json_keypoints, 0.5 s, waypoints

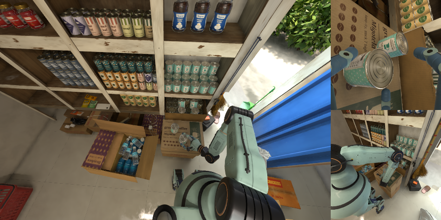R 336 58 152, 62 63 -47, 78 -44 44, 100, tips 0 -59 147, 50 29 147, -50 29 147. Base. Camera 40 213 1079, 52 2 -85, 4 -100 0
{"arm": {"points": [261.8, -17.5, 208.4, 288.9, 84.8, 125.8, 383.1, 31.9, 179.0], "thumb": [0.0, -58.6, 146.8], "index": [50.2, 29.1, 146.5], "middle": [-50.2, 29.0, 146.6]}, "base": [0.0, 0.0, 0.000]}

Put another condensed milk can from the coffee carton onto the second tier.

{"arm": {"points": [272.0, -5.6, 189.8, 299.3, 96.5, 107.1, 393.3, 43.7, 160.3], "thumb": [0.0, -57.6, 146.8], "index": [50.6, 29.2, 146.5], "middle": [-50.6, 29.1, 146.6]}, "base": [0.2, -0.1, 0.000]}
